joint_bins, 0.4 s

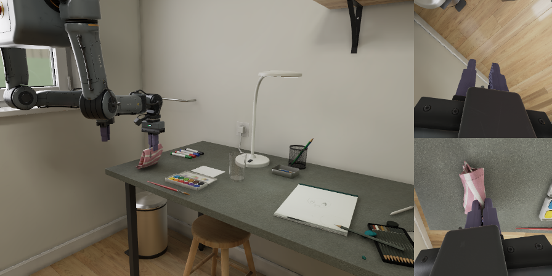R joints 5 -2 -27 85 30 -91 -16, 428 -93 846, 0 0 -100, 23 -97 0, 7. L joints -7 -1 2 98 -21 -91 -34, 390 231 845, 0 0 -100, -79 -62 0, 24. Torso joints 574. Base. Camera -415 -1075 1199, 76 61 -23, 63 -78 1

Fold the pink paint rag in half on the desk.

126 126 164 116 112 143 108 13 128 128 128 128 128 128 128 65 128 128 128 128
